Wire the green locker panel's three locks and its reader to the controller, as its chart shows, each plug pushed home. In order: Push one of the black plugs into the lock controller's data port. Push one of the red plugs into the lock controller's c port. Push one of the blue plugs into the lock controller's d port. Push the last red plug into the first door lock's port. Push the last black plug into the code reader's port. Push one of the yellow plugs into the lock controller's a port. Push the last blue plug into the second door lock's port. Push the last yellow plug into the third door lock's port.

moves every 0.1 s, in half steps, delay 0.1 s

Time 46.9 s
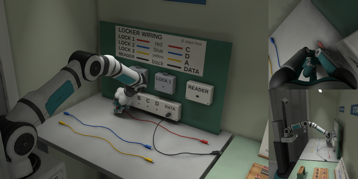C524 R476690616453574548558567454030t500519623i479507581m513520645r485521647l512513601e454596511

R510462463t500508485m504504502
R516464455t500508486m498495499
R513474460502502501500t500508489m496492498
R508484475t500508489m496493498
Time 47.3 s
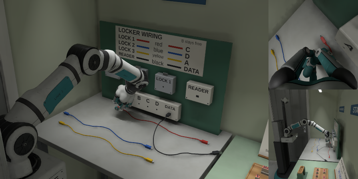C524 R478682608453574548558567453036t500519622i479507581m519527649r485521647l512513601e454586506

R502492488
Rt500508487
Rt500508486
Rt500508485
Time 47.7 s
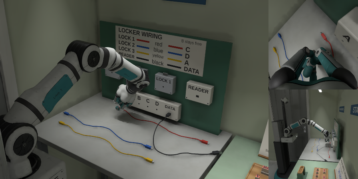C524 R478681606453574549558567453032t500519623i479507581m516522647r485521647l512513601e454585505

Rt500508485
Rt500508488
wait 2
R502498494499510504500
R502498490500524506500t500508487
R501496486500538506500t500508486m499499500
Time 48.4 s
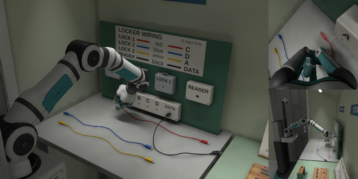C524 R479681606456573552552568448032t500519623i479507581m516522647r485521647l512513601e453582503

R502498484499546508500
R503498482499550508500t500508489
R503498482497552507500
R503494482496552505500
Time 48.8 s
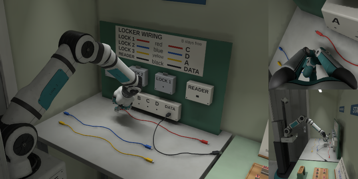C524 R480681603471571564528570434032t500519623i479507581m516521647r484521647l512513601e450575499

R504494480497550503500
R504496480497548501500t500508487
R505498482496548500500t500508486
R505498482494546500500
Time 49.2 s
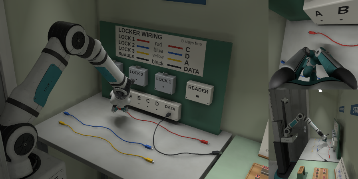C524 R482681599498573568496568427032t500519623i479507581m515521647r484521647l512513601e442565494

R503498482494544500500t500507489
R501496481494544500500
R502494484494546500500
R503496486494544498500t500508488
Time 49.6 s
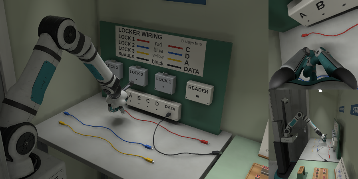C524 R483680596517576563474565429032t500519623i479507581m515521647r484521647l512513601e437561493

R504498484496544499500t500508487
R505500482499544497500t500508486
R504496484501544496500
R504494484502544494500t500507489
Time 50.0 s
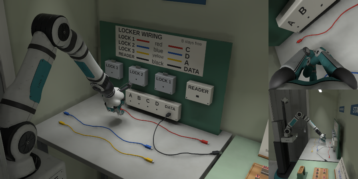C524 R484680592540576550450565442032t500519622i479507581m515521647r484521647l512513601e430560495

R504496484500546494500
R507498488500546496500
R510502497501542498500t500508488
R522508519501532498500t500508487
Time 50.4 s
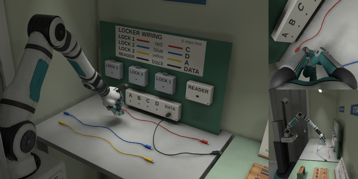C524 R486680590556575536437566460032t500519623i479507581m515521647r484521647l512513601e427561497

R537514542499522497500t500508486
R544516553t500508484
R542516553500504500500
R537512549t500508488
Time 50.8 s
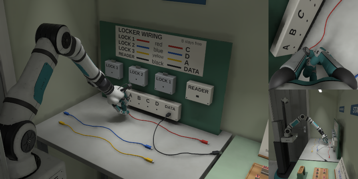C524 R494683599561575527432567468032t500519622i479507581m515521647r484521647l512513601e429570506

R531514542
R521520530503498499500
R509526514
R499524502t500508487
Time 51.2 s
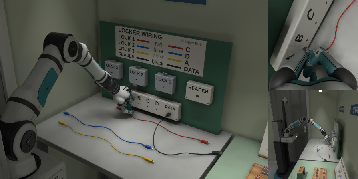C524 R500689608561574528432567469032t500519623i479507581m515521647r484521647l511513601e433581513

R491520495t500508486
R483512489t500509484
R477502482
R474496479t500508488
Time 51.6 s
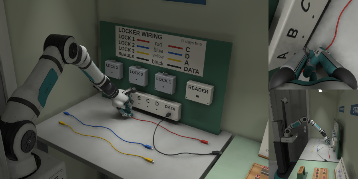C524 R497692606561574528433567469030t500519622i479507581m515520647r484520646l512513601e432580514

R474496479
R476498478
R478500474
R480498473t500508487
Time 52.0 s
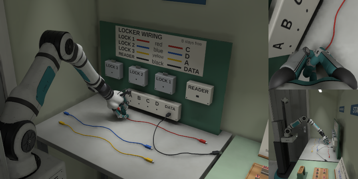C524 R492691602561574528433567469031t500519623i479507581m515520647r484520646l511513601e430577512

R481498471t500508485
R480498469
R479494466t500508489
R478474463
